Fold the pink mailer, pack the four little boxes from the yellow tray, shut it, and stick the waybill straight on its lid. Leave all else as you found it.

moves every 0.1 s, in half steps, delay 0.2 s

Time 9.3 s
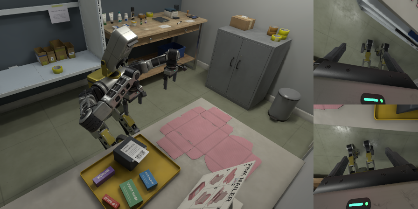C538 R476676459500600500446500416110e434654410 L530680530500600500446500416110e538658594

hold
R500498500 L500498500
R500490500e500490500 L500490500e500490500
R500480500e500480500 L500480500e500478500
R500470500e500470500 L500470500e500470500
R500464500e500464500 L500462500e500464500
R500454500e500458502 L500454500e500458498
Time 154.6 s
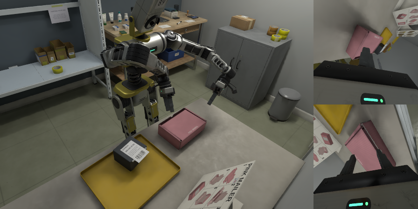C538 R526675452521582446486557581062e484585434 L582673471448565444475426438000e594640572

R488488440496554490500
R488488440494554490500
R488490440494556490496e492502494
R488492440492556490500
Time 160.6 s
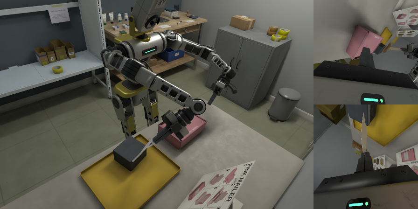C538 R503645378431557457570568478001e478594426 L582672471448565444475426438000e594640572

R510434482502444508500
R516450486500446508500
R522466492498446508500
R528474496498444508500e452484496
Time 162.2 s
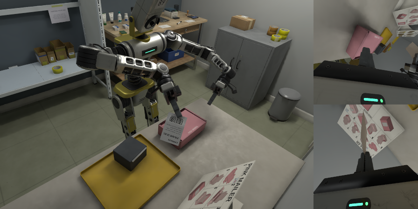C538 R531629396545543422513584553001e439586421 L582672471448565444475426438000e594640572

R530534588492444502500e472542488
R522548592494446500500e472562484
R514554592494452498500e480568484
R510540568496468498500e486564486
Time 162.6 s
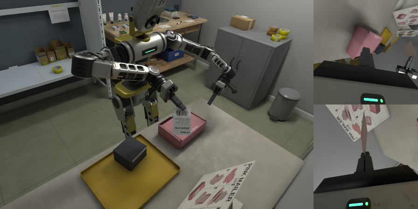C538 R537638419575539447489587548001e433595418 L582673471448565444475426438000e594640572

R504522536498484498500e486560490
R502516522500490500500e486574494
R502512518500490500500e484588496
R500512516500492500500e484598504
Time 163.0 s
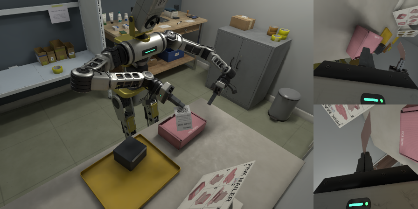C538 R538643427582537456484588545001e431609416 L582673471448565444475426438000e594640572

R500512516498492498500e484598510
R498514514498492498500e488592518
R498514516500492498500e490584522
R498512516500494498500e492578524
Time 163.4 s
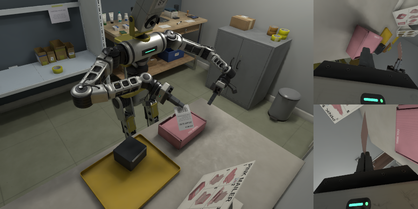C538 R538646430585537461481588543001e427630418 L582673471449565444475426438000e594640572

R500512516498494500500e494572524
R500514516498492500500e496564526
R500520524498488498500e492572538
R500528536498484498500e488582550
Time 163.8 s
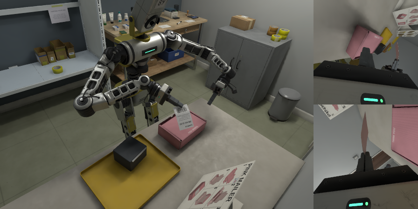C538 R537648434587536466479589541001e426645423 L582673471448565444475426438000e594640572

R498534546498480498500e484574554
R498538548498480498500e480554548
R498542552496478498500e476538542
R498550564496472498500e472528538
